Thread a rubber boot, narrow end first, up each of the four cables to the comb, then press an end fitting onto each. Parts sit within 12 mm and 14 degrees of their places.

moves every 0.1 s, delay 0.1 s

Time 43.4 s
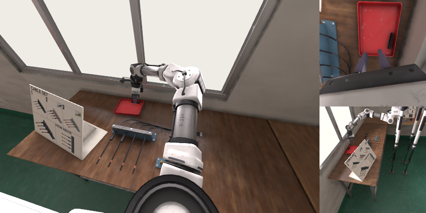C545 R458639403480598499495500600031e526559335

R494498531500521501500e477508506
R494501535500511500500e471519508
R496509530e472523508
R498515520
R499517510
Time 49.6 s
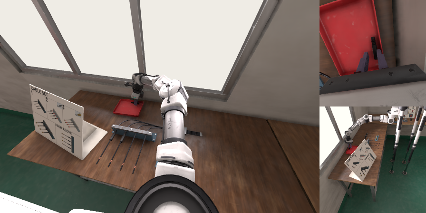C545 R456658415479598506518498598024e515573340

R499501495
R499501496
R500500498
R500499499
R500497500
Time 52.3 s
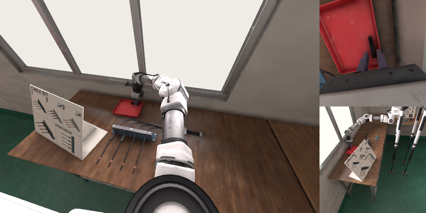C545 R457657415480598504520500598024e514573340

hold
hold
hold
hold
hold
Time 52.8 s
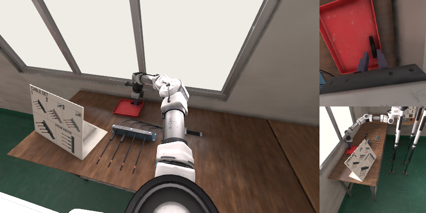C545 R457657415480598505520500598024e515573339

hold
R500499499499499500500
R499499498499498500500
R498499498
R499500499
R500501500
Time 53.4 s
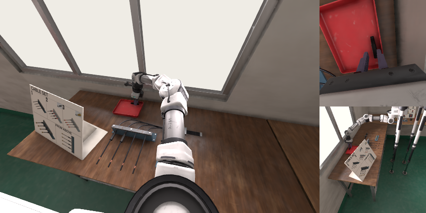C545 R456657414480598503518501598024e514573340

R500504500
R500505500
R500505500
R500504500
R500505499
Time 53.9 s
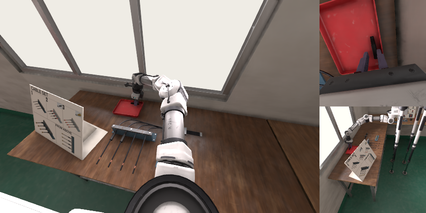C545 R456659414480598503518500598024e514574340

R500507499
R500507499
hold
R500508499
hold
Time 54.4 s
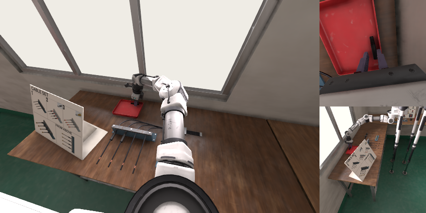C545 R456659415480598504518500598024e514574340

R500501500
hold
hold
hold
hold
hold
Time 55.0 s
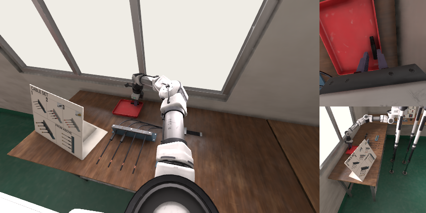C545 R456659415480598503518500598024e514574340

R500501499
R500500500
R500500501500499501500
R500500502
R500500503
R500501502
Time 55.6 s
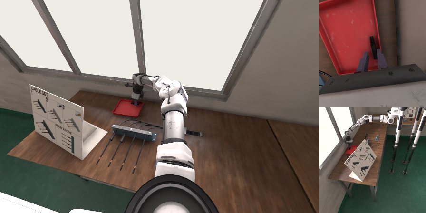C545 R456659415479598503517500598024e514575340

R500502501
R501503500
R500505499
R500506499
R500508499
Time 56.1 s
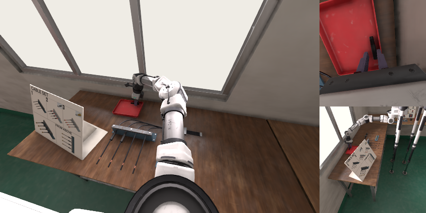C545 R456659416479598504517500598024e514575340

hold
R501509500
R500501501500500500500
hold
hold
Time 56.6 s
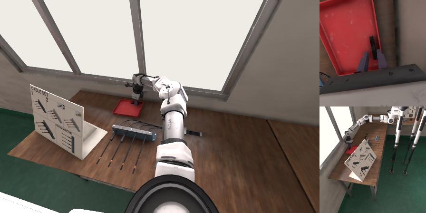C545 R456659416479598504517499598024e514575340

hold
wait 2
R500501499500500500485
hold
hold
R500501500
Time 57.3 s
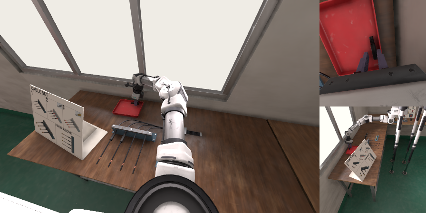C545 R456659416479598505518499598024e515575340

hold
hold
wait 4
R499499500
R499497499
R499496497
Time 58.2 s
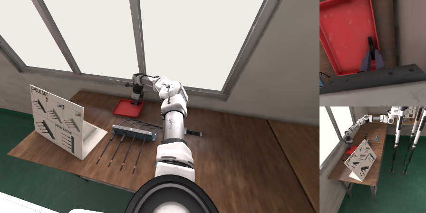C545 R456659415479598504518499598014e514575340

R499496494
R499497492
R499499491
R500502493
R499504495
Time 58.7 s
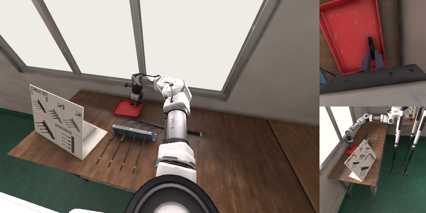C545 R456658412479598505518499598014e517572339

R499504497
R499503499
R500502500
R500501500500500500514
R500501500500500500512
hold
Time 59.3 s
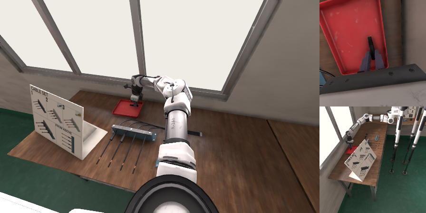C545 R455659411479598504518499598014e518573339

hold
hold
hold
hold
hold
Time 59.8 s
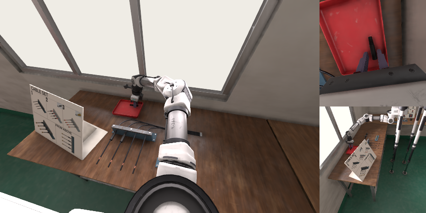C545 R455660411479598504518499598026e518573339

hold
R500501501499500499500
R501503502
R500504501
R501504500
hold
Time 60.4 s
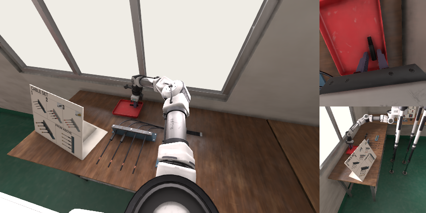C545 R455661411480598503518500598026e517574339

hold
R500500501500500500482
hold
hold
hold
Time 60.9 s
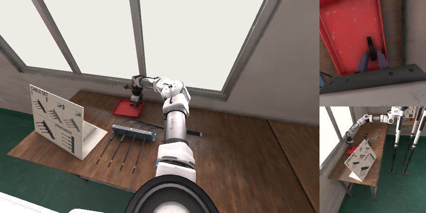C545 R455661412480598503517500598025e516574339

hold
hold
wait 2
R500487500
R500473500e502481498
R500458500e503473497
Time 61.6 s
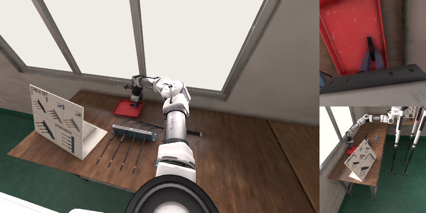C545 R455660411480598503518500598014e517574339

R499455499e503473496
R499460498
R499471495
R499484487500497500500
R500493481500492500500
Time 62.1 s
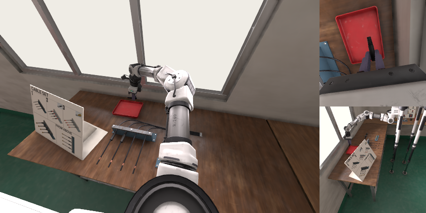C545 R455641411480598504517500598014e519562337

R502499474501483500500
R506501472502475500500e520492493
R507501468502469500500e522493492
R508500466502465501500e523496492
R508500464502464501500
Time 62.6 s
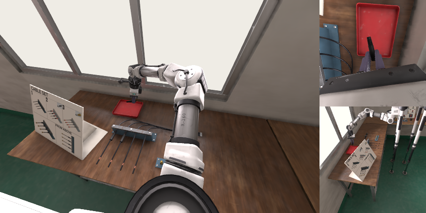C545 R457639398479598500485497599014e528557334

R509500464502464501500
R509500463502464502500
R509500464502464502500e522501491
R508500465501464502500e518501492
R506500465501464502500e515503494
